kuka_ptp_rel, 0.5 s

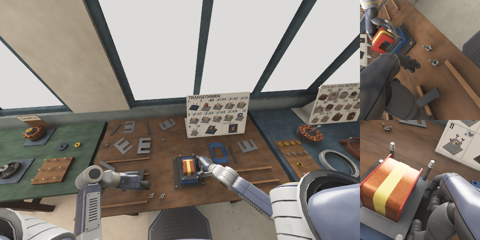R joints -69 -40 33 106 10 -32 48, 339 -131 821, -1 35 -94, 100 3 0, 23, tips 17 21 107, 16 73 108, 6 44 74, -10 40 66, -21 39 60. L joints -20 -16 38 109 48 -102 -107, 269 193 861, 12 -1 -99, 9 100 0, 96, tips 15 12 123, 23 -106 124, 6 -106 125, -10 -40 66, -21 -39 60. Torso joints 679. Base. Camera 109 -9 1540, 65 -7 -76, -10 -99 0

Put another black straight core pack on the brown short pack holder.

R: PTP_REL {A1 -1.72, A2 -4.26, A3 2.69, A4 1.33, A5 4.76, A6 1.43, A7 -1.35}
R: GRIP(22.7)
L: GRIP(95.8)
